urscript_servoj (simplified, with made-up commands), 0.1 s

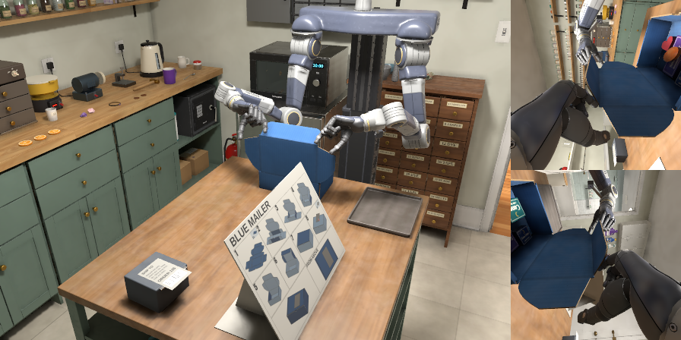R joints 11 29 28 89 67 -107 -117, 525 -224 1104, 72 36 -59, -18 92 35, 57, tips 15 -3 125, 15 96 125, 6 43 74, -10 40 66, -21 39 59. L joints 34 23 -38 101 73 -68 -101, 523 45 1107, 71 -38 -59, 22 92 -33, 31, tips 15 -15 126, 15 -79 128, 6 -43 72, -10 -40 64, -21 -39 58. Torso joints 708. Base. Camera 1801 470 1685, -79 -42 -45, -47 88 -2
right: servoj([0.1935, 0.5010, 0.4805, 1.5553, 1.1689, -1.8697, -2.0507])
right: rq_move(103)
right: set_thumb([0.015, -0.003, 0.125])
right: set_index([0.015, 0.096, 0.125])
right: set_middle([0.006, 0.043, 0.074])
right: set_ring([-0.010, 0.040, 0.066])
right: set_little([-0.021, 0.039, 0.059])
left: servoj([0.5897, 0.3969, -0.6586, 1.7560, 1.2675, -1.1889, -1.7556])
left: rq_move(174)
left: set_thumb([0.015, -0.015, 0.126])
left: set_index([0.015, -0.079, 0.128])
left: set_middle([0.006, -0.043, 0.072])
left: set_ring([-0.010, -0.040, 0.064])
left: set_little([-0.021, -0.039, 0.058])
set_torso([0.708])
set_base([0.000, 0.000, 0.0000])

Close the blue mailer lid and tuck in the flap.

right: servoj([0.1996, 0.4946, 0.5062, 1.4746, 1.2334, -1.8787, -2.0712])
right: set_middle([0.006, 0.044, 0.074])
left: servoj([0.5972, 0.3412, -0.6341, 1.6969, 1.3853, -1.1714, -1.8618])
left: rq_move(103)
left: set_thumb([0.015, 0.002, 0.124])
left: set_index([0.015, -0.098, 0.125])
left: set_middle([0.007, -0.043, 0.074])
left: set_ring([-0.010, -0.040, 0.066])
left: set_little([-0.021, -0.039, 0.060])
set_base([0.000, 0.000, 0.0002])
